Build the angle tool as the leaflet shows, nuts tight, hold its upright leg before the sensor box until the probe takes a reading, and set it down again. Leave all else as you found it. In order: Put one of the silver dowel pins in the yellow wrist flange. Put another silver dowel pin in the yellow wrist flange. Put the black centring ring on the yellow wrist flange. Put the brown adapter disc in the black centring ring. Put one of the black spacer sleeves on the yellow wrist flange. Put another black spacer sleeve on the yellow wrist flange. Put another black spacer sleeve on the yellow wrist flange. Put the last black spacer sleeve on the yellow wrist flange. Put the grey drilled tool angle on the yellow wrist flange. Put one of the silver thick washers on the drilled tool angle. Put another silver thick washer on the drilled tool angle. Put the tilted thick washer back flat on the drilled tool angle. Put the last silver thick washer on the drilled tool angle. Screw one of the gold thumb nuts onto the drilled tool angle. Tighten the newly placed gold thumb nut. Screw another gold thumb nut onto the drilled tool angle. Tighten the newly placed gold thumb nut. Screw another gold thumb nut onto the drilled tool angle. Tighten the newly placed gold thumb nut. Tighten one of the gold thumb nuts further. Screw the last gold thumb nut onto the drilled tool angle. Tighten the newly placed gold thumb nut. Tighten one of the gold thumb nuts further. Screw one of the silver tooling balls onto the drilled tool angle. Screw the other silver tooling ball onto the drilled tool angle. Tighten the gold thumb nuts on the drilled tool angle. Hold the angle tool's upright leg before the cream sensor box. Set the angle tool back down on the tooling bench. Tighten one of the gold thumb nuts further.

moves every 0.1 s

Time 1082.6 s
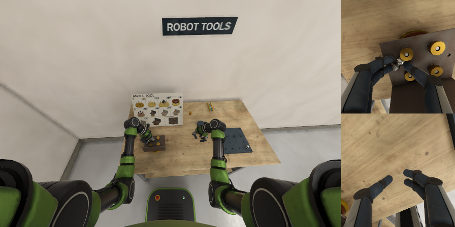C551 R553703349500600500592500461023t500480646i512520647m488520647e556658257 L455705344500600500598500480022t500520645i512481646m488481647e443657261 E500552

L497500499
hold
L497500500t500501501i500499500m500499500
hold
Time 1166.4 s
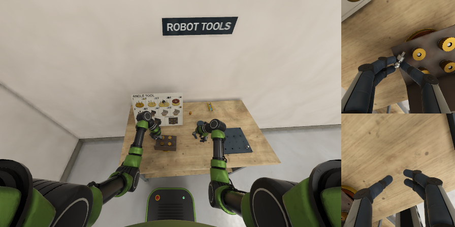C551 R553703349500600500592500461023t500480646i512520647m488520647e556658257 L471704350500600500588500453009t500513645i512487647m488487646e447654272 E500552

hold
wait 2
L500500499
L500501499
L501502499
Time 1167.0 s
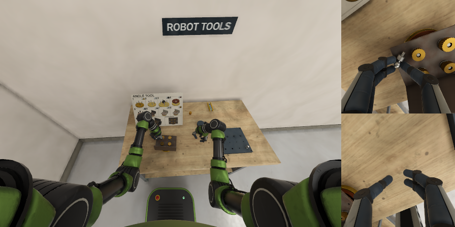C551 R553703349500600500592500461023t500480646i512520647m488520647e556658257 L471704350500600500588500452009t500513645i512487647m488487646e447654272 E500552

hold
L500501499
Lt500496499
hold
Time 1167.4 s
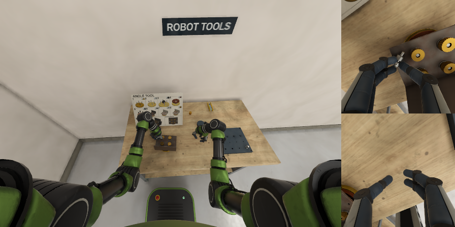C551 R553703349500600500592500461023t500480646i512520647m488520647e556658257 L472705350500600500588500452004t500511644i512489646m488490645e447654273 E500552

Lm500501500
hold
Lt500499500i500501500
hold
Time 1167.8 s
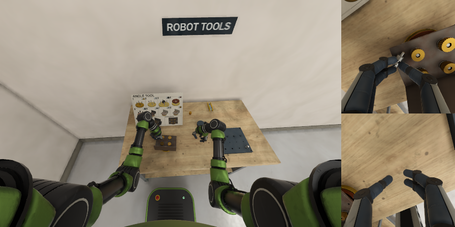C551 R553703349500600500592500461023t500480646i512520647m488520647e556658257 L472705351500600500588500452003t500509644i512489646m488490645e447654273 E500552

Lt500498500
Lt500499500
Lt500502501i500499500m500498501
Lt500507501i500496500m500495501
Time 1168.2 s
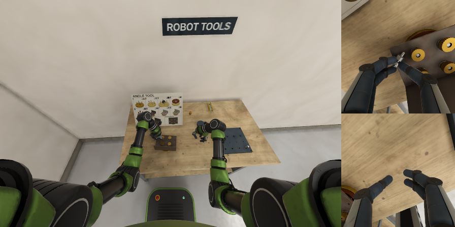C551 R553703349500600500592500461023t500480646i512520647m488520647e556658257 L472705351500600500588500452004t500510644i512489646m488490646e447654273 E500552

Lt500507501i500495500m500494501
hold
hold
hold
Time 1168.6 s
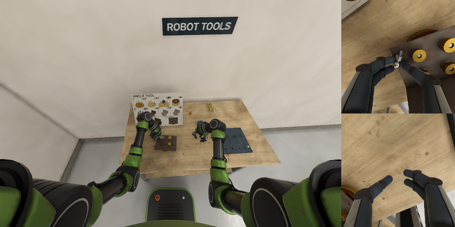C551 R553703349500600500592500461023t500480646i512520647m488520647e556658257 L472705350500600500588500452015t500517645i512484646m488484647e447654272 E500552

hold
hold
hold
hold
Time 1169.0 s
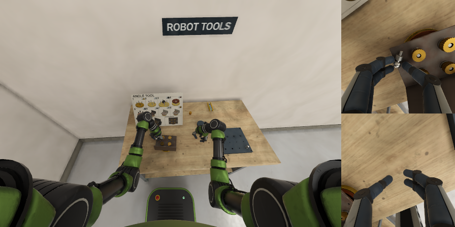C551 R553703349500600500592500461023t500480646i512520647m488520647e556658257 L472705350500600500588500452016t500517645i512484646m488484647e447654272 E500552

hold
hold
hold
L500499499501500500500
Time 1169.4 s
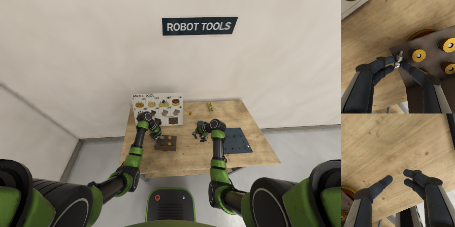C551 R553703349500600500592500461023t500480646i512520647m488520647e556658257 L472705350500600500588500452016t500517645i512484646m488484647e447654272 E500552

L500499499502501499500
L500498499503501497500
L499498498506501494500
L498499498508501491500
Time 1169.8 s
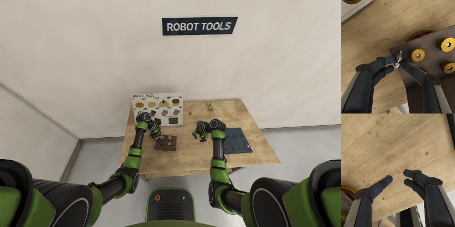C551 R553703349500600500592500461023t500480646i512520647m488520647e556658257 L472705350504600504588499452016t500517645i512484646m488484647e446654271 E500552

L497500497511500488500
L498501497513500486500
L498501497514500485500
L498501497514500485500
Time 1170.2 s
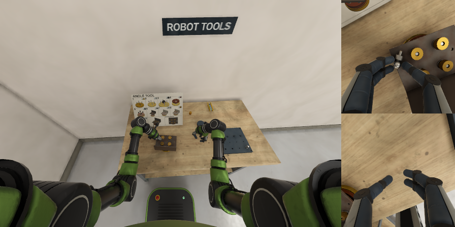C551 R553703349500600500592500461023t500480646i512520647m488520647e556658257 L472705350518597517587493451016t500517645i512484646m488484647e444656263 E500552

L497501497514500485500
L497501497515500485500
L496501498515500485500
L497502498515500485500
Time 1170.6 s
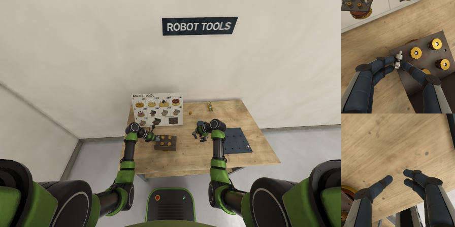C551 R553703349500600500592500461023t500480646i512520647m488520647e556658257 L471705350533589532585486449016t500517645i512484646m488484647e443658255 E500552

L497502498514500484500
L498502498514500485500
L498502497513500486500
L498501498512500487500
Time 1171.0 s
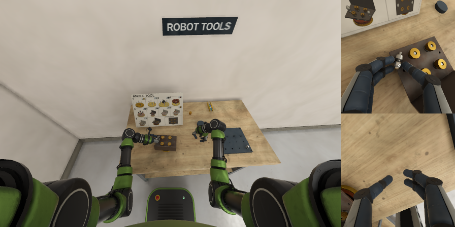C551 R553703349500600500592500461023t500480646i512520647m488520647e556658257 L471706350547576544582481447016t500517645i512484646m488484647e443658250 E500552

L499501498509500490500
L499500498507500493500
hold
hold
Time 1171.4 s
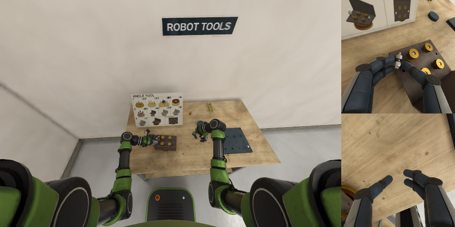C551 R553703349500600500592500461023t500480646i512520647m488520647e556658257 L470706350552569550581478445016t500517645i512484646m488484647e443659247 E500552

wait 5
L500500499
L501501499
L501502499
hold
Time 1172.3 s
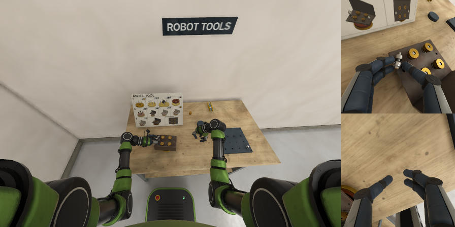C551 R553703349500600500592500461023t500480646i512520647m488520647e556658257 L471706350553569550581478445016t500517645i512484646m488484647e443659247 E500552

hold
hold
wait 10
Lt500496500i500504500m500505500
hold
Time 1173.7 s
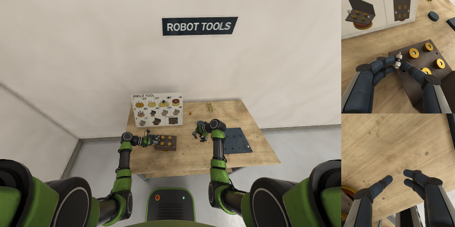C551 R553703349500600500592500461023t500480646i512520647m488520647e556658257 L471706350553569550581478445013t500515646i512485646m488486647e443659247 E500552

Li500504500m500504500
Lt500497499i500502500m500503499
L500500499t500498500i500502500m500501500
Lt500497499i500502499m500503499
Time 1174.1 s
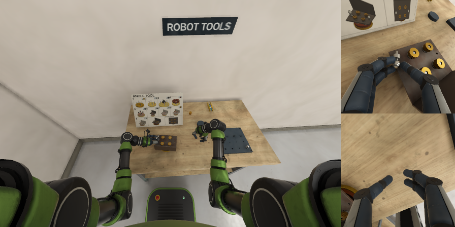C551 R553703349500600500592500461023t500480646i512520647m488520647e556658257 L471706350553569550581478445009t500513646i512486647m488488647e443659247 E500552

Lt500496499i500504499m500503499
Lt500496498m500503499
hold
hold
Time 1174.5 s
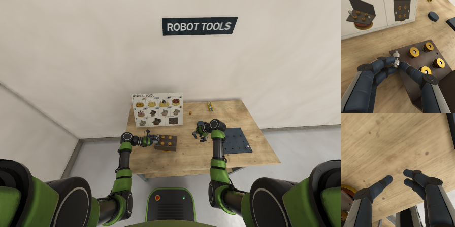C551 R553703349500600500592500461023t500480646i512520647m488520647e556658257 L470706350553569550581479445006t500511644i512485647m488491646e443659247 E500552

hold
hold
hold
hold
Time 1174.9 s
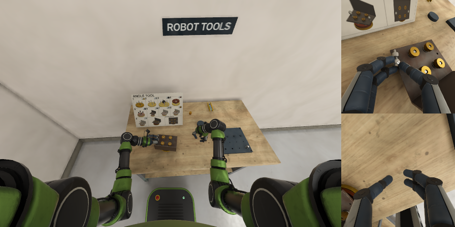C551 R553703349500600500592500461023t500480646i512520647m488520647e556658257 L470706350553569550581479445005t500511644i512485647m488492646e443659247 E500552

hold
hold
hold
Lt500499500
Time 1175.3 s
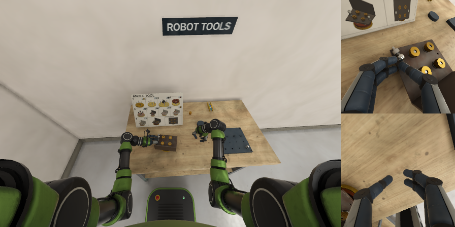C551 R553703349500600500592500461023t500480646i512520647m488520647e556658257 L471706350553569550581478445002t500509644i512490646m488491646e443659247 E500552

hold
Lt500504502i500499501m500497501
Lt500504502
hold
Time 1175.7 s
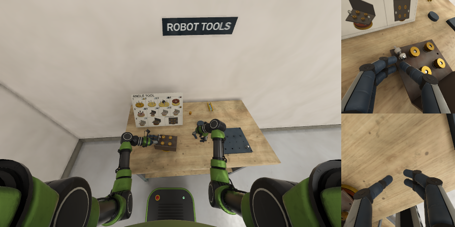C551 R553703349500600500592500461023t500480646i512520647m488520647e556658257 L471706350553569550581478445006t500512645i512489647m488489646e443659247 E500552

hold
hold
hold
hold
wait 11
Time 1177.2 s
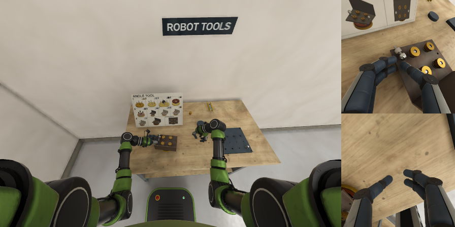C551 R553703349500600500592500461023t500480646i512520647m488520647e556658257 L471706350553569550581478445007t500513646i512488647m488489647e443659247 E500552

hold
hold
hold
hold
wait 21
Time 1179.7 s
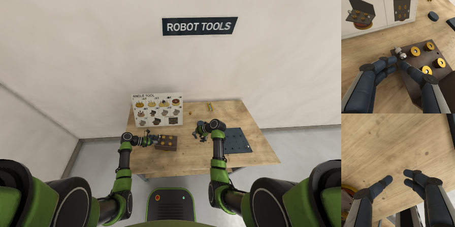C551 R553703349500600500592500461023t500480646i512520647m488520647e556658257 L471706350553569550581478445007t500513646i512488647m488489647e443659247 E500552

hold
hold
hold
hold
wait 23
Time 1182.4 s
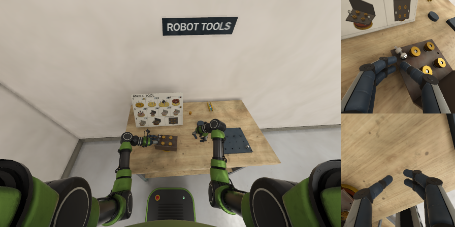C551 R553703349500600500592500461023t500480646i512520647m488520647e556658257 L471706350553569550581478445007t500513646i512488647m488489647e443659247 E500552

hold
hold
hold
hold
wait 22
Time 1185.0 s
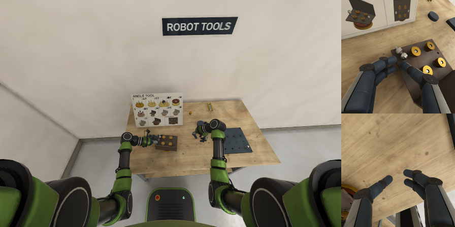C551 R553703349500600500592500461023t500480646i512520647m488520647e556658257 L471706350553569550581478445007t500513646i512488647m488489647e443659247 E500552

hold
hold
hold
hold
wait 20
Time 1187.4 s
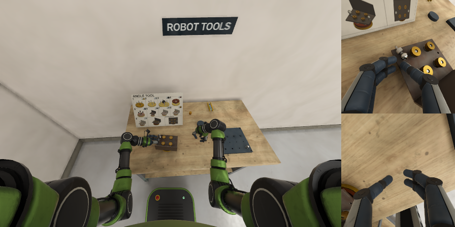C551 R553703349500600500592500461023t500480646i512520647m488520647e556658257 L471706350553569550581478445007t500513646i512488647m488489647e443659247 E500552

hold
hold
hold
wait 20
R498494500500499500500t500503499i500499500m500499500 L497497500
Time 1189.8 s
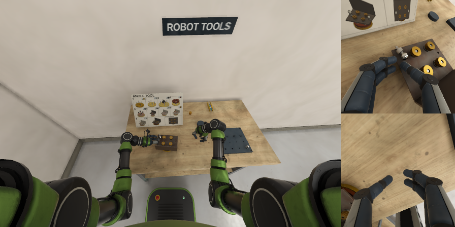C551 R553703349500600500592500461023t500480646i512520647m488520647e556658257 L471706350553569550581478445007t500513646i512488647m488489647e443659247 E500552

R495487500500497500500t500505498i500497499m500497499 L494493500
R491475500500494500500t500501500i500499500m500499500 L488489501500499500500
R489467499501491500500m500499500 L483485500499498500500
R488464501502488498500 L480484500495493500500
